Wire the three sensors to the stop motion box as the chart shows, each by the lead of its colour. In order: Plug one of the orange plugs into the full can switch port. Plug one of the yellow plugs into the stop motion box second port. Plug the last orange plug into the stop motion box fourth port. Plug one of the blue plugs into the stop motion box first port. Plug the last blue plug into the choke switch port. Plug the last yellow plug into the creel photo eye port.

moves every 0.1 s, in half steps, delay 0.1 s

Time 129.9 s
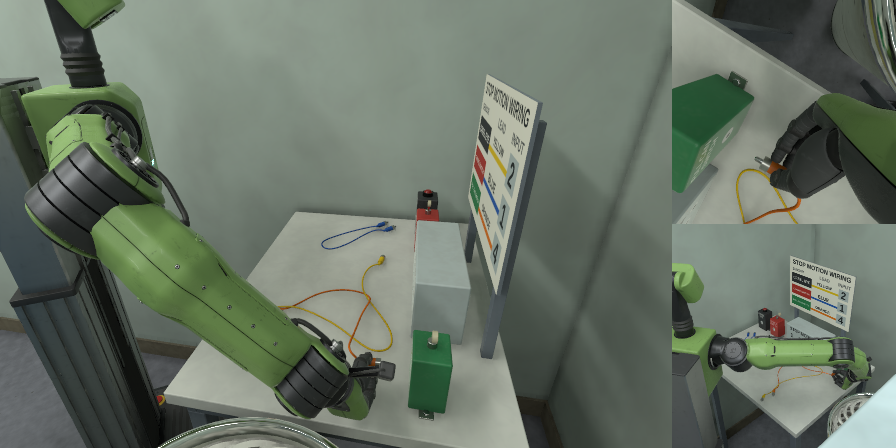C526 R509620363533521592503597477006t515536624i523558625m506558626r490543556e441532333

hold
hold
hold
hold
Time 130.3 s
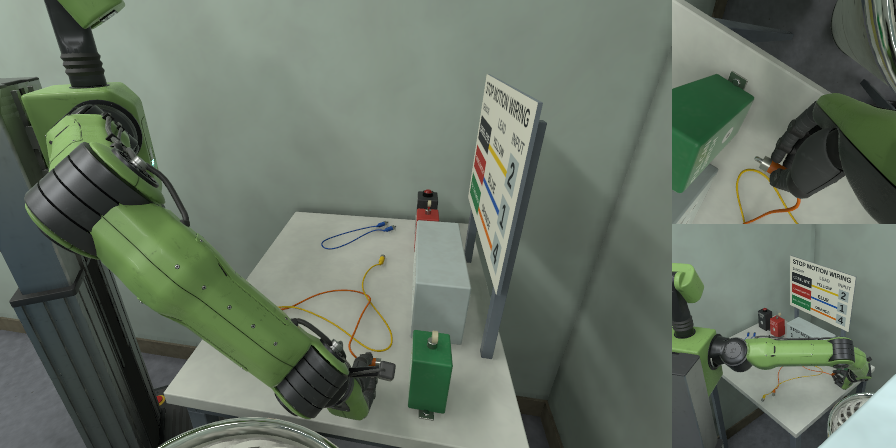C526 R509620363533521592503597477006t515536624i523558625m506558625r490543556e441532333

hold
hold
hold
hold
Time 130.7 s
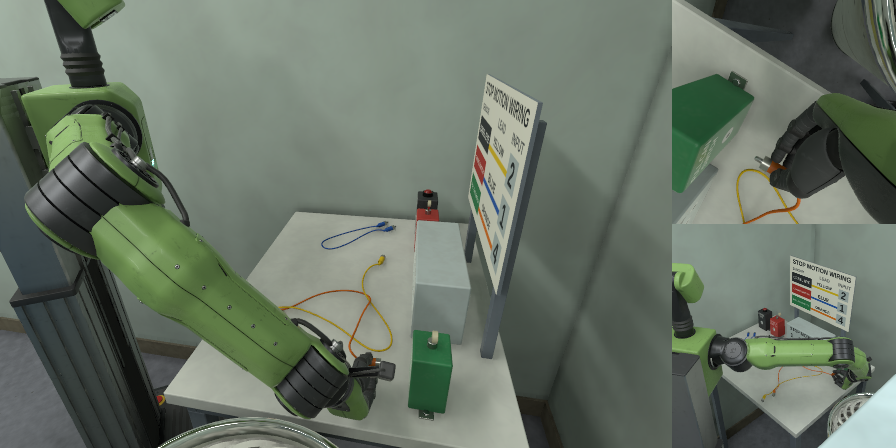C526 R509620363533521592503597477006t515536624i523558625m506558625r490543556e441532333

hold
hold
R504502502502504500500
R508504501500510498500t502525490i498489495m499486493
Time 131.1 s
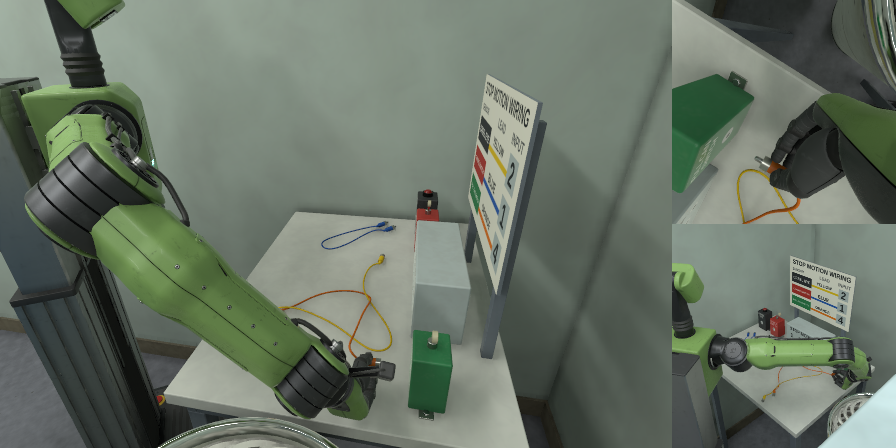C526 R510621363534521592503597477006t515536624i523558625m506558625r490543556e441533333

R514504499496508498500t502526489m499485493
R516502499490504501500t502527489i498488495
R518502498486502503500
R518502498486500503500
